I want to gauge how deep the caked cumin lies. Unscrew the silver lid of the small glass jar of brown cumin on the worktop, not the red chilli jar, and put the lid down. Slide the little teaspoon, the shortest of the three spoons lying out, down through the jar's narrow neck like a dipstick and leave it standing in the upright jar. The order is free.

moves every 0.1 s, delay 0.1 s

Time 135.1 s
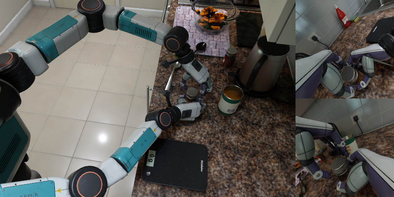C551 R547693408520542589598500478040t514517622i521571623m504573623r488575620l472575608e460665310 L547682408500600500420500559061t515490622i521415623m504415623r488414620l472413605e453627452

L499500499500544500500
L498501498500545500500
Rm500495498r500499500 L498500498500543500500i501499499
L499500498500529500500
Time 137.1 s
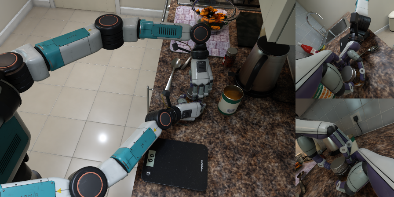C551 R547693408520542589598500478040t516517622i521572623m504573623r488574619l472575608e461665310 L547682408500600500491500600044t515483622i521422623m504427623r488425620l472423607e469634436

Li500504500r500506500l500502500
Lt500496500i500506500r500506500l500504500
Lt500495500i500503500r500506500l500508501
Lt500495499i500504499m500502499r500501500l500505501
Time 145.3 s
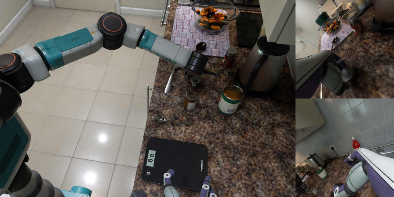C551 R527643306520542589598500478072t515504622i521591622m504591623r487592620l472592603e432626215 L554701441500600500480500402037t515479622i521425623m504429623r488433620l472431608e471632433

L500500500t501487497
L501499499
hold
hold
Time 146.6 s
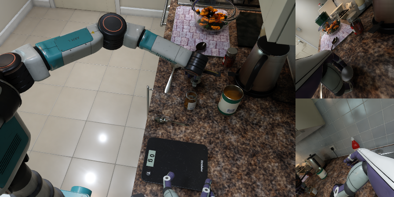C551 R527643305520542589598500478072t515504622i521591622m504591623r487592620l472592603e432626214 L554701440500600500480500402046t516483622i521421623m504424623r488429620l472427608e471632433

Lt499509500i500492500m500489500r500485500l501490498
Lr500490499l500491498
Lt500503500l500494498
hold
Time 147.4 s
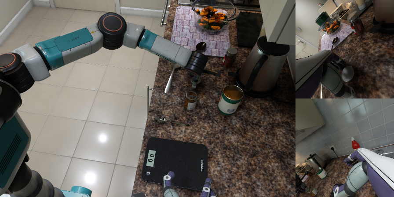C551 R527643305520542589598500478072t515504622i521591622m504591623r487592620l472592603e432626214 L554701441500600500480500402066t515493622i521412623m504412623r488412619l472411604e471632433

L499498500
hold
R500500500
R501500500 L500491501
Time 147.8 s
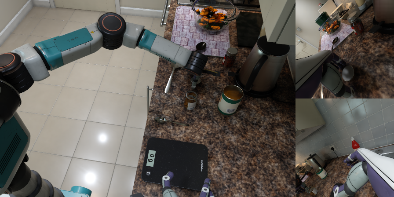C551 R527643305520542589598500478072t515504622i521591622m504591623r487592620l472592603e431626214 L554701440500600500480500402066t515493622i521412623m504412623r488412619l472411604e471632433

L499475500
L499463500
L499461500e496481503
L499470500
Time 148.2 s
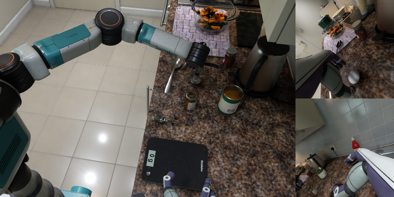C551 R527643305520542589598500478072t515504622i521591622m504591623r487592620l472592603e432626214 L554689441500600500480500402066t515493622i521412623m504412623r488412619l472411604e470628435

L500486500
L500498500
hold
hold
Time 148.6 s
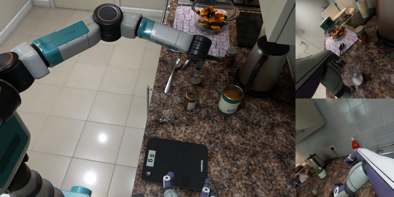C551 R527643305520542589598500478072t515504622i521591622m504591623r487592620l472592603e432626214 L554684441500600500480500402066t515493622i521412623m504412623r488412619l472411604e469624435

Li500499500m500501499
Lt500504500i499495499m500510499r500505500l500501500
Lt500510500i497490497m501532488r500523496l501514502
Lt500514500i495487496m502544474r502547478l505536496
Lt500513500i496489497m502537470r503547469l508549479
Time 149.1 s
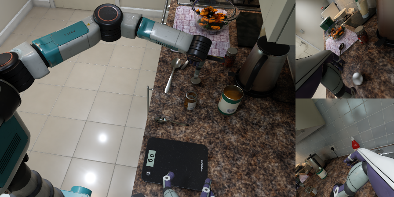C551 R527643305520542589598500478072t515504622i521591622m504591623r487592620l472592603e432626214 L554684441500600500480500402066t515497622i520407622m504424621r488419619l473415605e469624435

Lm501520479r504533464l508541469
Lm501507491
Lm501504492l503507483
Lr500501497
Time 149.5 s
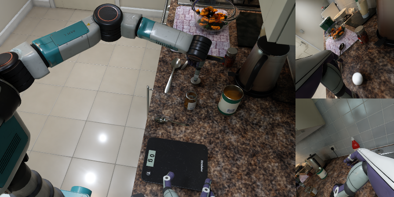C551 R527643305520542589598500478072t515504622i521591622m504591623r487592620l472592603e432626214 L554684441500600500480500402066t515509622i516397619m506461593r491467582l480466580e469624435

L498496497t500497500i499503501m500502495r500501499l502501495
L497491492t500493500i499506502
L495485486t500490500i499509503
L493480481t500490500i500510503
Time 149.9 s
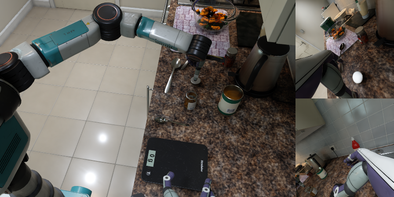C551 R527643305520542589598500478072t515504622i521591622m504591623r487592620l472592603e432626214 L553681438500600500480500402058t515505622i515401620m506463587r492469579l482468571e469623435

L492478477t500491497i500510497
L490478473t500489490i500511491
L489482469t500490487i501511485
L489488467t500492488i501510486e504490493
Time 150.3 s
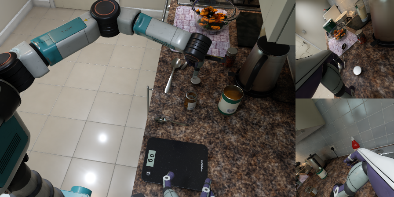C551 R527643305520542589598500478072t515504622i521591622m504591623r487592620l472592603e432626214 L549672427500600500480500402037t515491617i515415616m506463587r492469579l482468571e468620435

L489493465t501492492i502510492
L488498464t501491494i501510496
L488501464t501490496i501510499
L488502464t501489497i500505499
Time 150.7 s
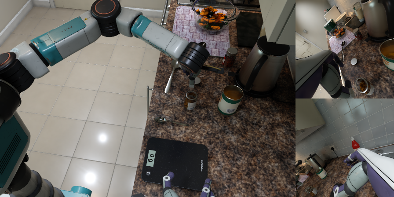C551 R527643305520542589598500478072t515504622i521591622m504591623r487592620l472592603e432626214 L544670412500600500480500402021t516481606i517427605m506464586r492469579l482468571e470617432

L488502463t501494499i501505500e508497487
L488502463e509493484
L487501463t500499500i500503500e508489483
L487502464500500500500t500499500e508485480
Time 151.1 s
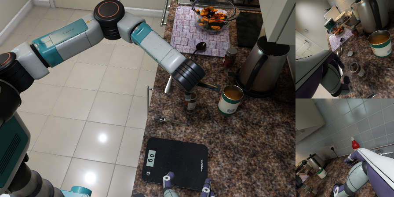C551 R527643305520542589598500478072t515504622i521591622m504591623r487592620l472592603e432626214 L539671395500600500480500402010t517473604i518433605m506464586r492469579l482468571e473616427

L490509470t500498500i500501500e508488480
L493520479t500500499i500502499r500500499
L496529489t500497499i501505498m500501498r500500497l501500498
L497534496t501500500i500501500m500500501r500500499l500499500
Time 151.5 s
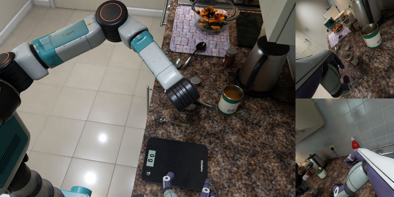C551 R527643305520542589598500478072t515504622i521591622m504591623r487592620l472592603e432626214 L535675384500600500480500402008t517472604i518434605m506464586r492469579l482468571e477612419

L498534499t500497499i500503499m500500499r500500499l501500499
L500532502t500500501i499498501m500499501r500500501l500500501
L500528503
L500523503t500501501e503509497
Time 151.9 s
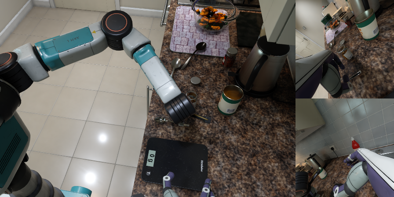C551 R527643305520542589598500478072t515504622i521591622m504591623r487592620l472592603e432626214 L535692383500600500480500402005t517470604i518436604m506464586r492469578l482468570e479620418

L500515502i500499500m500500501
L500506501
hold
hold
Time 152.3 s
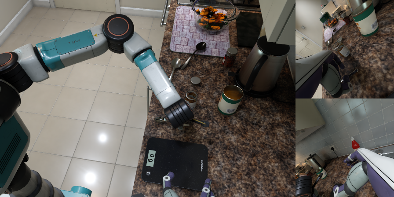C551 R527643305520542589598500478072t515504622i521591622m504591623r487592620l472592603e432626214 L535698384500600500480500402007t517470604i518435605m506463587r492469578l481468571e479623417

hold
L500504501
L500510501500499500500
L500513502
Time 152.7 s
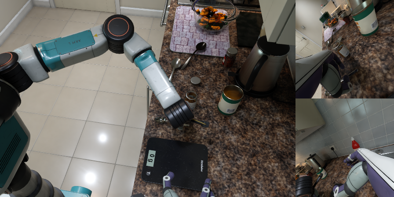C551 R527643305520542589598500478072t515504622i521591622m504591623r487592620l472592603e432626214 L535699384500600500480500402007t517470604i518434605m506463587r492469578l481468571e479623417

L500512502
L499511501
L499509500
L500506500
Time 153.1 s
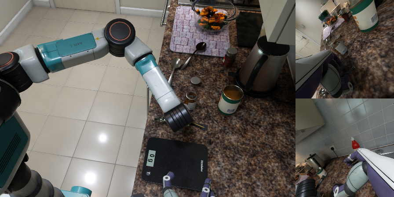C551 R527643305520542589598500478072t515504622i521591622m504591623r487592620l472592603e432626214 L535705385500600500481500402007t517470604i518434605m506463587r492469578l481468571e480626417

L500504500
hold
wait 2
Lt500496500i500502501
Lt500495500i500504501
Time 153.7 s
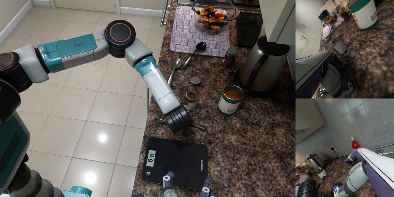C551 R527643305520542589598500478072t515504622i521591622m504591623r487592620l472592603e432626214 L535706385500600500481500402006t517470604i518435604m506463587r492469578l481468571e480627417

Li500504500
Lt500497500i500504500
Li501504500
Lt500498500i501504500
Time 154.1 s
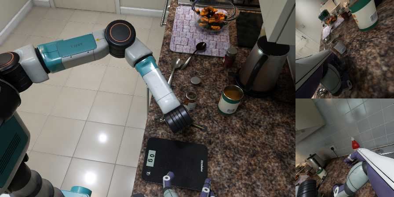C551 R527643305520542589598500478072t515504622i521591622m504591623r487592620l472592603e432626214 L535706385500600500481500402000t517465604i518439604m506464587r492469578l481468571e480627417

Lt500498500i501504499
Lt500497500i500505499
L499500500t500497500
L500499501t500497500i500504499
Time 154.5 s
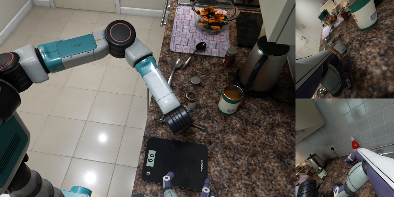C551 R527643305520542589598500478072t515504622i521591622m504591623r487592620l472592603e432626214 L535706385500600500481500402000t517463604i519443603m506464587r492469578l481468571e480627417

Lt500500499i500501499m500500499r500500499l501500499
Lt501498498i501503498m500502496r500501496l502500497
Ll502501496
L499497500t501496498i501504498m500502496r500501496l502501496
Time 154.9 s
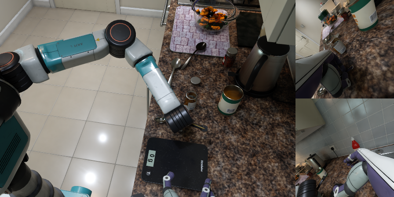C551 R527643305520542589598500478072t515504622i521591622m504591623r487592620l472592603e432626214 L535706385500600500481500402000t518462603i520446603m506465585r492469576l482468569e480627417

L499495500m500502496r500501496l502501496
L500492500m500502496r500501496l501501496
L500491500t500496498m500501496r500501496l501501496
L500490500m500501496r500501496l501500497
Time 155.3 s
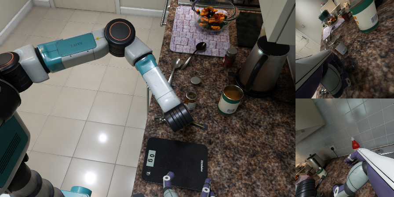C551 R527643305520542589598500478072t515504622i521591622m504591623r487592620l472592603e432626214 L535704385500600500481500402000t518462604i520446603m506467580r492470572l483470564e480626417

L500488500m500501496r500501496e500491499
L499486500
L499485499m500500497r500500496l500499499
L499488500
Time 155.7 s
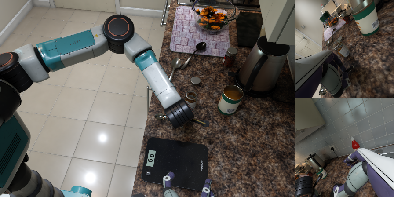C551 R527643305520542589598500478072t515504622i521591622m504591623r487592620l472592603e432626214 L535698385500600500481500402000t518462604i520446603m506468576r492471569l484470561e479623418

hold
L500499500m500500498r499500497l501500500
L501500499
hold
